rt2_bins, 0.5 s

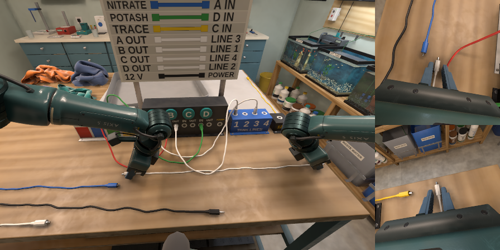R 436 -441 866, 1 -64 -77, -100 -1 -1, 20. L 433 153 868, 1 50 -86, 100 -2 0, 22. Base. Camera 115 -5 1298, 78 -4 -62, -6 -100 0

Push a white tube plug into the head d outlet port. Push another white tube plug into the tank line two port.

0 130 129 135 131 126 126 255 129 125 135 128 128 124 255 128 128 128
